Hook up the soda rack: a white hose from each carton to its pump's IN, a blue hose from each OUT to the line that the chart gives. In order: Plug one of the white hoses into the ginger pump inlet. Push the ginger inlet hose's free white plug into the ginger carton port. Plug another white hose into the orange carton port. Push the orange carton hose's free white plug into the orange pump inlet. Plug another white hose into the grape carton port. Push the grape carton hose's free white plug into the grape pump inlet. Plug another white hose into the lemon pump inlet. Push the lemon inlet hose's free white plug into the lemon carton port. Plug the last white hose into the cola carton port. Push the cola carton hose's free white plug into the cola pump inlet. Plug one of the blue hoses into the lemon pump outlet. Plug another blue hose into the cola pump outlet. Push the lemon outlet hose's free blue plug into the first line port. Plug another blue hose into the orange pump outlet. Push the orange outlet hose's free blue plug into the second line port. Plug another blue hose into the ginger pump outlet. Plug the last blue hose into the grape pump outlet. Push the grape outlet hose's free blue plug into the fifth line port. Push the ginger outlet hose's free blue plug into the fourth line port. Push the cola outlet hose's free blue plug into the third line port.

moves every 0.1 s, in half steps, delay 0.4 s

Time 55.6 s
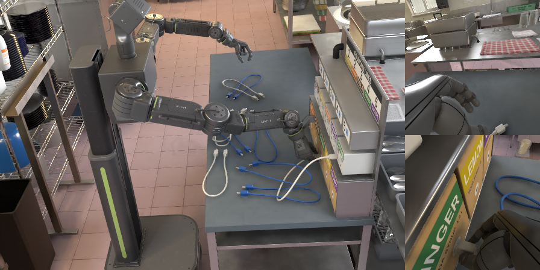C534 R585783622558572537494550414006t515527604i513554605m505538553r491536547l481535543e489723607 L529747778524587456412500453027t513481605i520441605m505441605r492466556l482467550e423698787

Ri499503500m500500505r500499506l500499503
Ri500499500m500500505r500499503
R489490493m500499504l501498503
R479476488500498500500t499500501i500499500m500500502r500500502l501499503
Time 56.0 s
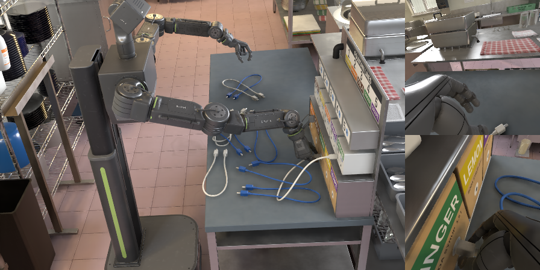C534 R585783622558572537494550414015t514521604i513560605m505537556r492535549l482534544e489723607 L529748778524587456412500453027t513481605i520441605m505441605r492466556l482467550e424698787

R460458484498496498500m500500502l501500501
R442438487496490498500l500500501
R425424493492484497500r500500502l500500502
R413416500489480495500t500499500
